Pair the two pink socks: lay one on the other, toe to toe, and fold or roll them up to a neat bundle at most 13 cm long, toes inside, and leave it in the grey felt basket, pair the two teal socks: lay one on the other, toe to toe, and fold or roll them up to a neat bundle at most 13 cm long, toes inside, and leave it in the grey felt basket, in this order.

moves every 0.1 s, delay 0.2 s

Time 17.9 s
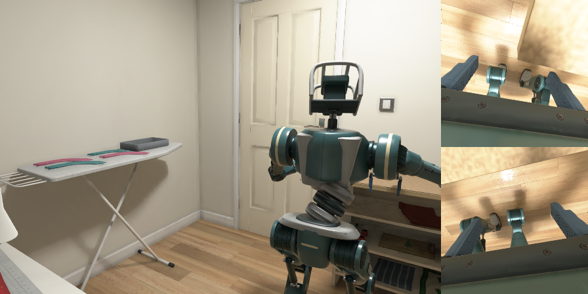C510 R704628617499600500584500446110e741595555 L650639661501600500584499446110e581613666

hold
R500498500 L500498500
R500493500e500493500 L500493500e500493500
R500487500e500486500 L500486500e500486500
R500481500e500481500 L500481500e500481500
R500476500e500479501 L500477500e501479501
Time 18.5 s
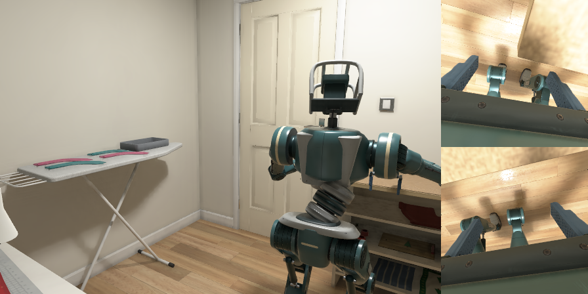C510 R704624617499600500584500446110e741592555 L650635661501600500584499446110e581610666

R500476500e500478501 L500476500e501479501
R500478500e500479501 L500477500e501480500
R500479500e500480500 L500479500e501480500
R500480500e500480500 L500480500e500480500
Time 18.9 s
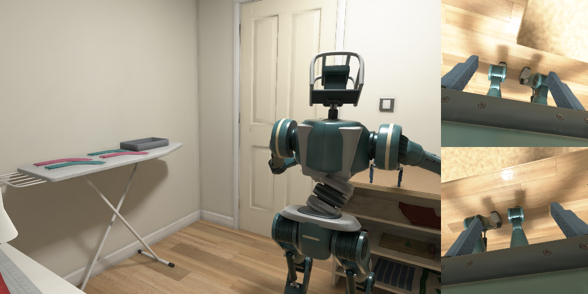C510 R704614617499600500584500446110e741582556 L650625661501600500584499446110e581601666

R500480500e500480500 L500481500e500480500
R500481500e500480500 L500481500e500480500
R500481500e500480500 L500481500e500480500
R500480500e500480500 L500481500e500480500
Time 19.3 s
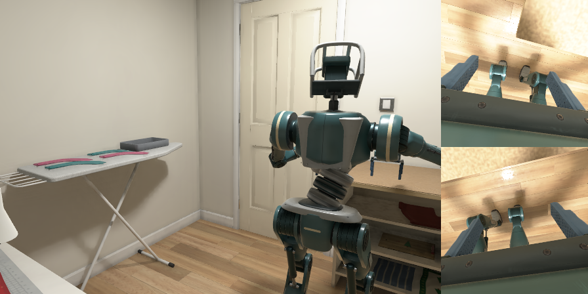C510 R704605617499600500584500446110e741573556 L650616661501600500584499446110e581592666

R500481500e500480500 L500481500e500480500
R500481500e500481499 L500481500e500481500
R500482500e500481499 L500481500e500481500
R500485500e499482499 L500484500e499482499
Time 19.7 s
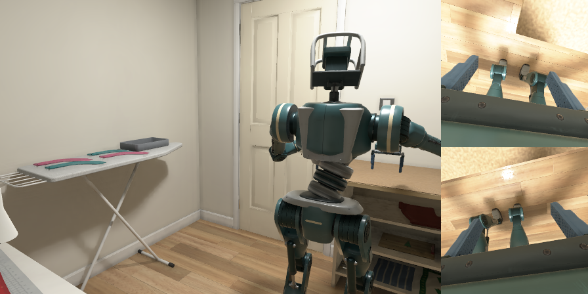C510 R704596617499600500584500446110e741564556 L650607661501600500584499446110e581583666

R500490500e499486498 L500491500e498486498
L500497500
hold
hold
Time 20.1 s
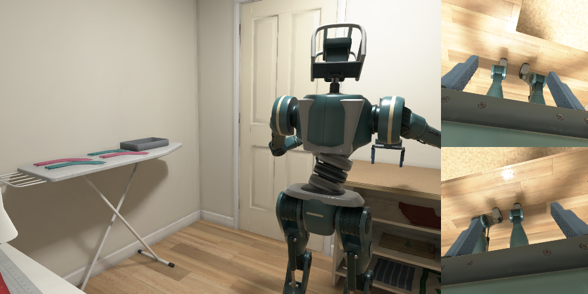C510 R704592617499600500584500446110e741559555 L650603661501600500584499446110e581577666

hold
hold
R499492499e503492501 L498490498e500491507
R498482497500500500493e507481502 L496477495500500500493e499480515
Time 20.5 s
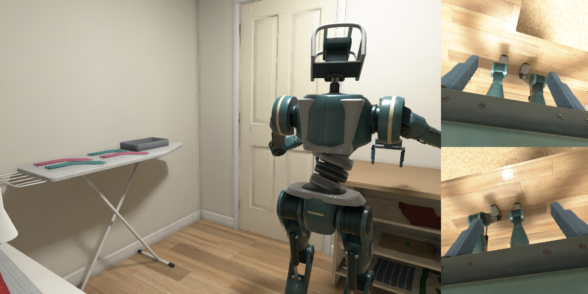C510 R704592617499600500584500446110e741559555 L650603661501600500584499446110e581577666

R497468496e510469503 L493460490e500464523
R496457494500500500487e511459504 L491446486500500500484e502451527
R495452493e509454503 L490439484e504443526
R495451492500500500487e507453501 L489437484499500500487e503441521
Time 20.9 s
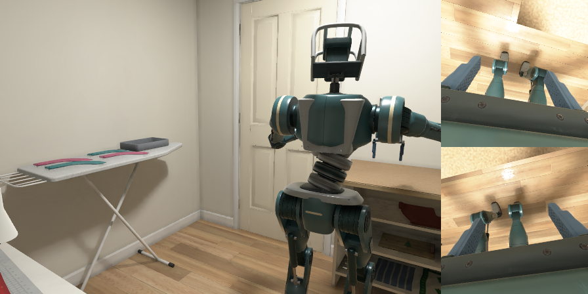C510 R703579615500600500584500446094e745546556 L648586657501600501584499446094e581563675

R495451492e504452499 L489437484e504440515
R495454493500500501486e501455497 L490441485500500500486e500438511
R496465495e498465498 L492455488e499448506
R498477497e498476497 L495471492499500501500e497465501
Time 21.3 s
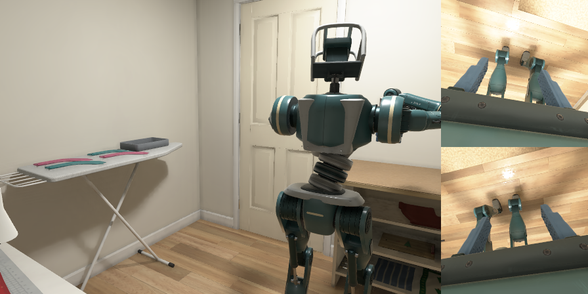C510 R700558611500600500584500446072e746525556 L643560650502600501584499446073e582536682

R499489499e499487498 L498486497e498482499
hold
hold
L500500500
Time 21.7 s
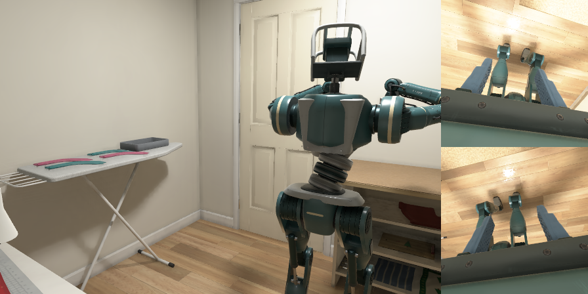C510 R700552611499600500584501446070e746519555 L642552648501600500584499446070e581526682

hold
B500502501
B500504504
L500500500 B501507507
B501510510
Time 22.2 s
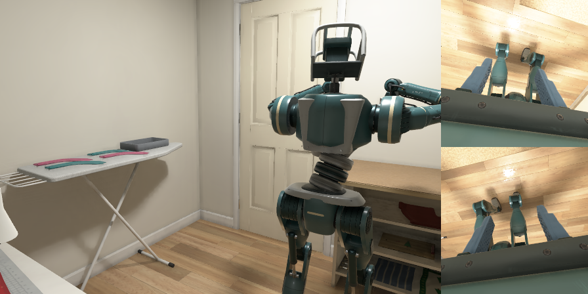C510 R699552611499600500585501447070e745519556 L641552649501600500584499446070e580527683

B501514512
B502516515
B502519517
B502521520
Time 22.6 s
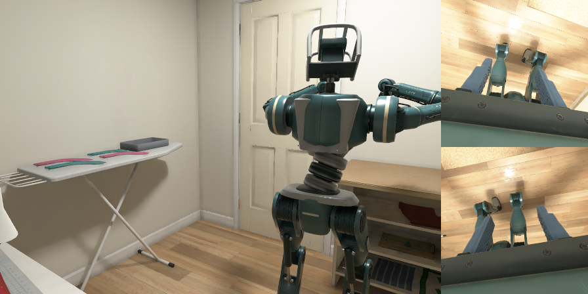C510 R693552618499600500586501450070e741519565 L633552653501600500586499449070e571527685

B502524522
B502526524
B502528526
B502530528
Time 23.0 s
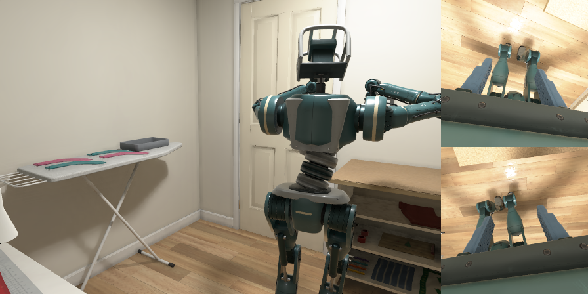C510 R681552629499600500590501456070e732519579 L619552660501600500589499455070e555527688

B502532530
B502534531
B503535532
B503537534
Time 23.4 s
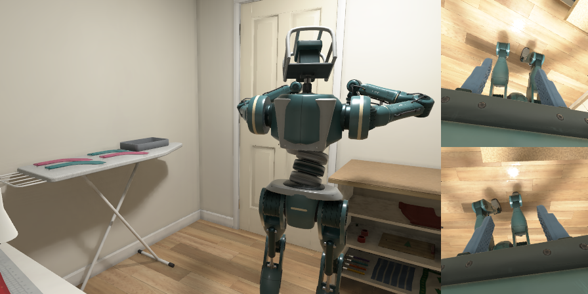C510 R663552643499600500593501464070e719519598 L598552669501600500593499464070e532527690

B503538535
B502538535
B502538535
B503538536
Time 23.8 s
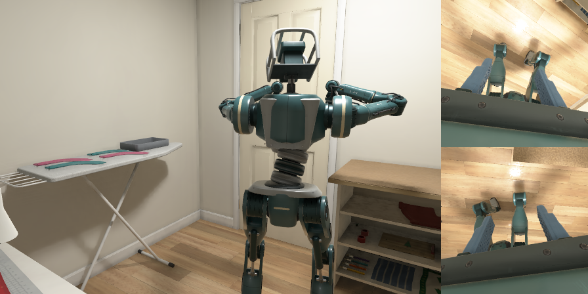C510 R640552658499600500597501474070e701519619 L573552676501600500596499474070e505527690

B503539536
B503539536
B502538535
B502537535
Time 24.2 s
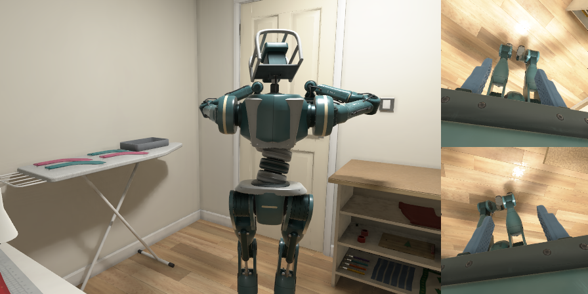C510 R616552670499600500599501485070e680519638 L547552681501600500599499485070e478527687

B503537534
B503536533
B502534531
B502532530
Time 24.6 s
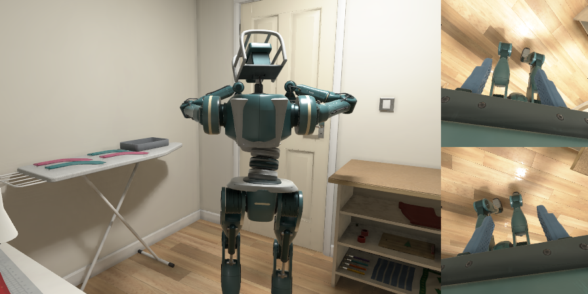C510 R591552679499600500600501496070e659519654 L522552682501600500600499495070e452527682

B502530529
B503529527
B503527524
B502525522
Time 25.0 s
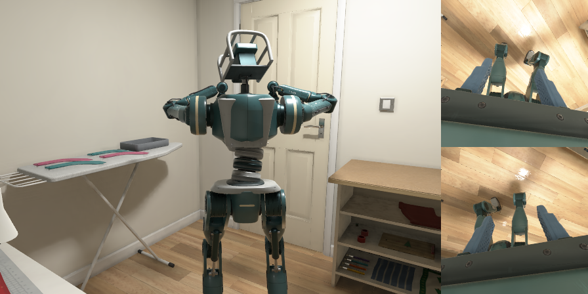C510 R570552685499600500600501505070e639519666 L500552682501600500600499504070e431527675

B501522521
B501519518
B502516515
B502514513
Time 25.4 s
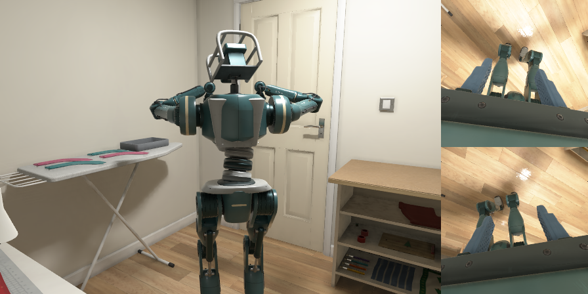C510 R554552687500600500599501511070e625519673 L485552680501600500599499510070e416527668

B501511511
B500508508
B500505504
B501502502
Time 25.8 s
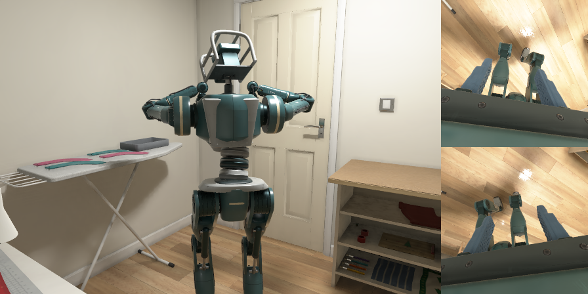C510 R546552688500600499599501514070e617519677 L477552679501600500599499514070e409527665

B502502503
B506505507
B510510513
B515514518
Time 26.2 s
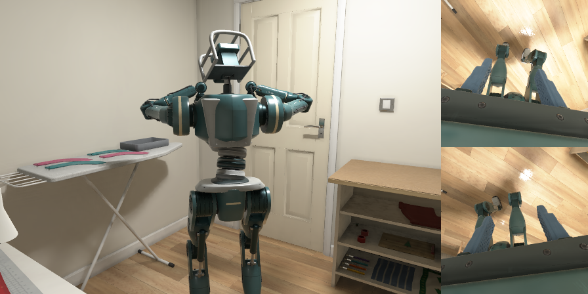C510 R543552690499600500599501516070e614519679 L475552679500600500599500515070e407527665

B519518524
B523522529
B526526533
B528529537
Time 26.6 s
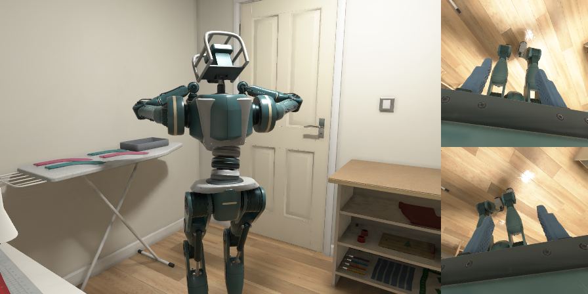C510 R528552698499600500597501523070e599519693 L460552683500600501598500522070e393527664

B531531541
B534533544
B536535546
B537537548
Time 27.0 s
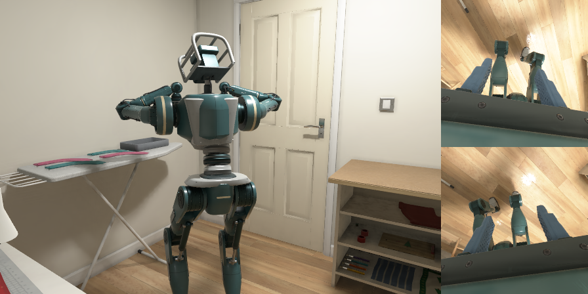C510 R499552711499600499594501535070e571519714 L434552687500600501594499534070e370527660

B538539550
B539540551
B539539551
B538538550
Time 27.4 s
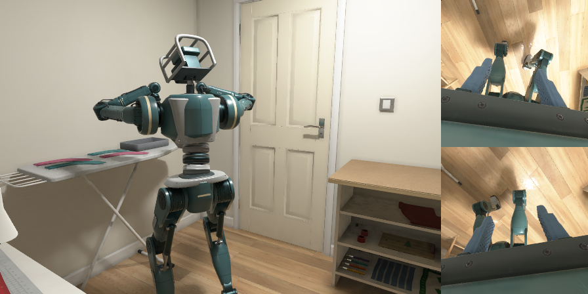C510 R462552721500600499587501549070e533519736 L401552688500600501588499548070e342527651

B537538549
B536537548
B535535545
B533532542
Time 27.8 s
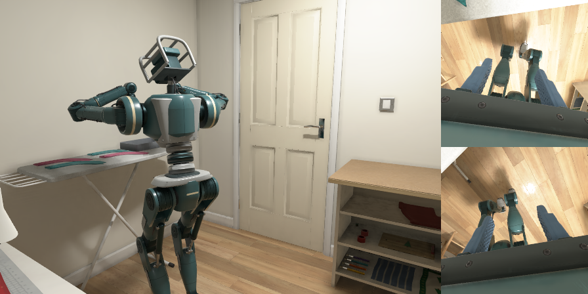C510 R424552726500600499579501561070e492519751 L369552684500600501579499561070e317527638

B530529539
B527527536
B524524531
B521520526
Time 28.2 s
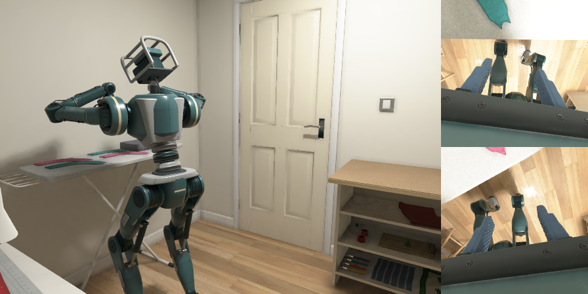C510 R394552725500600499571501571070e458519758 L344552677500600501571499570070e298527625

B517516521
B513512516
B508507511
B504503505
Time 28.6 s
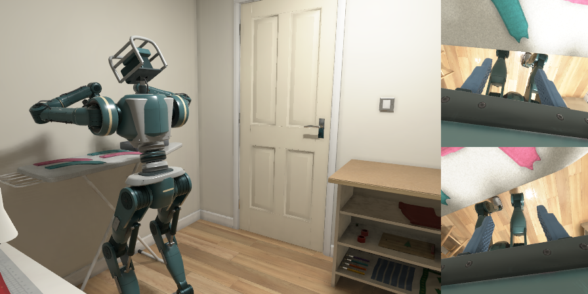C510 R376552723500600499566501575070e438519761 L330552671500600501566499575070e288527617

R501500500500500500500
R501500500
hold
hold
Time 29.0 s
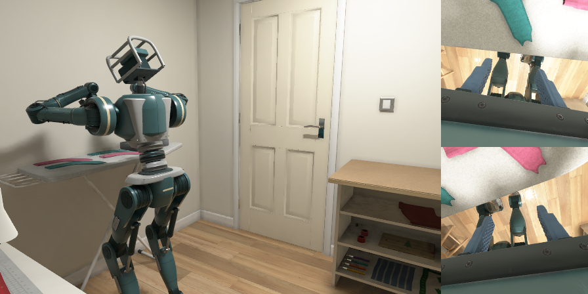C510 R375552723500600499565500576070e436519761 L329552671500600501566499575070e287527616

R501503507500504500500e507497500 L492503500e499496490
R501506516500510500503e514495499 L481507499500499500503e496492481
R502511528500517500500e519501499 L466512498e495490470
R503515538500523500494 L454517498500499500492e496488464
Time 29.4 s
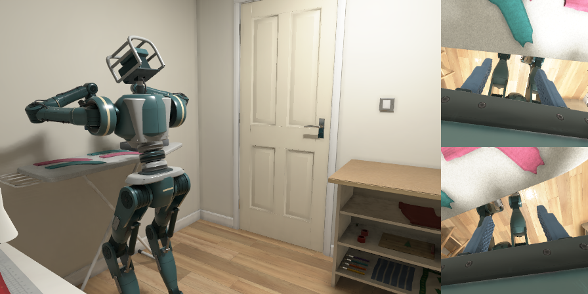C510 R375553726500600499571500571070e439518761 L325553671500600501565500576070e286525612

R504518544500527500500 L446520498500498500500e498489466
R505519546500529500491 L443520498500498500484e499498474
R505520547500530500500 L442521498500498500500e499508481
R504519547501530500496 L442522498500498500495e499512486
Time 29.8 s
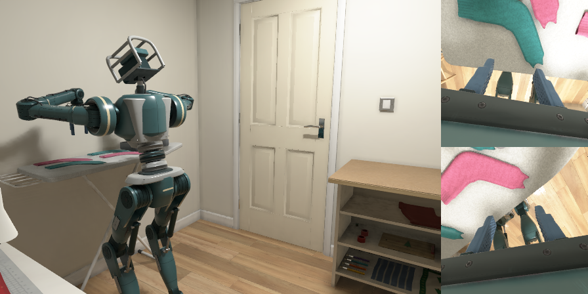C510 R376561745500600499592500538060e448522761 L302562670500600500563499577057e285522598

R504519547501529500500 L442521498e500509492
R504519547501529500496e505507500 L442521497500499501495
R504519547501529500500 L442521498500498501500e499510504
R504518546501529500496 L443521498500498501495e499512509
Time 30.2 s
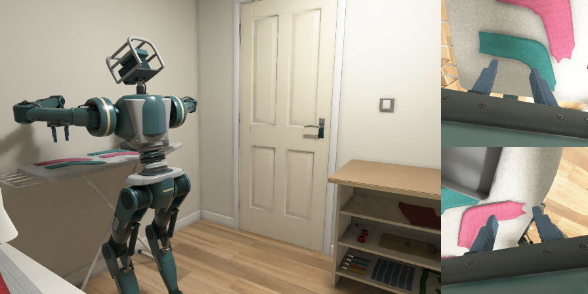C510 R378569766500600499600499493052e452526760 L276571668501600500562499579047e285525594

R504519544500528500500 L445522498500498500500e500510512
R503516541501525500497 L449518499500498501494
R502513531501519500500 L463514499
R501508519501512501500 L477509500
